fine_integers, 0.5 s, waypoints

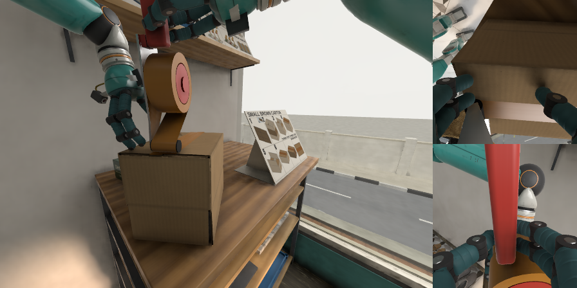R 483 12 406, 42 88 -21, 90 -39 20, 15, tips 0 -16 145, 12 16 146, -12 16 146. L 547 61 218, -16 -31 -94, 93 -36 -5, 69, tips 0 44 145, 12 -43 147, -12 -42 147. Base. Head -12 14. Camera 200 -19 282, 95 -20 -24, -21 -98 0
48309,1217,40632,-16439,-12849,-15110,1514,0,-1646,14456,1151,1580,14588,-1151,1576,14598,54681,6131,21807,24185,16783,-4694,6942,0,4361,14502,1152,-4335,14653,-1152,-4247,14657,0,0,0,-2086,2460

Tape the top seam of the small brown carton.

48601,1330,40524,-16421,-12863,-15153,128,0,842,13233,1152,-727,13512,-1151,-598,13587,54922,6394,21681,24180,16781,-4711,6991,0,4366,14495,1151,-4387,14674,-1152,-4267,14659,-217,219,-79,-2084,2463
